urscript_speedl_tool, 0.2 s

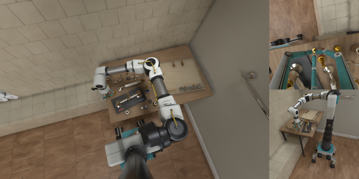R -236 1053 350, 0 100 0, 44 0 90, 13, tips 0 -13 200, 11 6 200, -11 6 200. Base. Camera 1866, 0 93 36, 100 0 0

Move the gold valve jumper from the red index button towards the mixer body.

speedl(in_tool([0.000, -0.005, 0.046, 0.00, 0.00, 0.00]), a=5)
rq_move(233)
set_thumb([0.000, -0.005, -0.001])
set_index([0.005, 0.003, -0.001])
set_middle([0.000, 0.000, 0.000])
set_base([0.000, 0.000, 0.00])
